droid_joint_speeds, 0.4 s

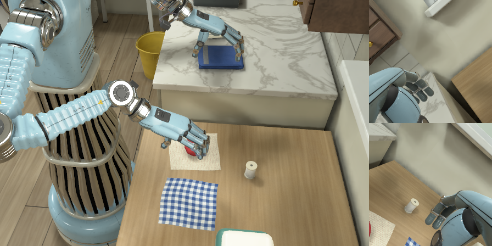R joints -4 75 -5 134 33 -60 56, 444 -312 148, -1 0 -100, 100 -5 -1, 84, tips 16 39 128, 25 138 128, 6 141 127, -11 143 122, -27 145 106. L joints 83 40 -67 120 40 -97 90, 523 -16 256, 0 0 -100, -100 0 0, 108, tips 16 -23 126, 25 -155 127, 6 -155 127, -11 -156 122, -28 -156 103. Torso joints 402. Camera 523 -1008 939, -7 70 -71, 100 10 0

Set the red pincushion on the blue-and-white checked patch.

[0.45, -0.75, -0.77, -0.05, -0.81, -0.49, 0.08, 0.17, 0.000, -0.018, -0.005, 0.000, 0.017, -0.002, 0.000, 0.008, 0.000, 0.000, 0.000, 0.000, 0.000, 0.000, 0.000, 0.00, 0.00, 0.00, 0.00, 0.00, 0.00, 0.00, 0.00, 0.000, 0.000, 0.000, 0.000, 0.000, 0.000, 0.000, 0.000, 0.000, 0.000, 0.000, 0.000, 0.000, 0.000, 0.000, 0.000]
